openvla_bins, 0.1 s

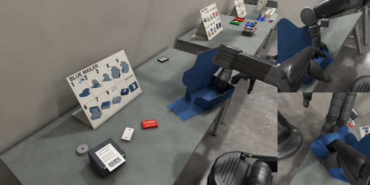R 559 -26 1279, 5 75 66, -59 55 -59, 3, tips 17 33 124, 19 54 122, 4 49 116, -10 43 112, -28 63 110. L 614 -34 1145, -4 76 65, 42 60 -68, 83, tips 15 3 125, 21 -96 126, 4 -95 125, -13 -96 122, -28 -96 107. Base. Camera 1550, 1 -80 -60

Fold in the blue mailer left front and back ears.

128 128 128 128 128 128 1 128 128 128 128 128 128 128 128 128 128 128 128 128 128 128 128 128 128 128 128 128 215 142 120 129 129 123 127 128 124 128 128 128 128 128 128 128 128 128 128
